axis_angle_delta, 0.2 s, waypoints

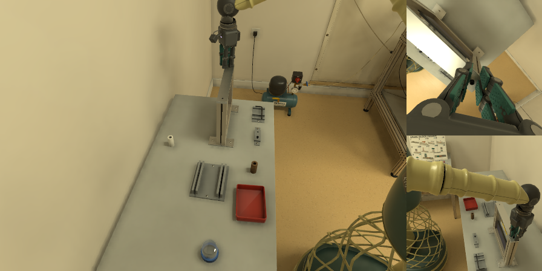R 811 -441 260, 0 0 -100, 63 -78 0, 17. Base. Camera 530 511 799, 28 -65 -71, -93 -36 -3

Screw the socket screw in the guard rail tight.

position: 0.0 0.0 0.0; rotation: 0.15 -0.47 -0.87 0.5; gripper: 2.0
base: 0.0 0.0 0.0
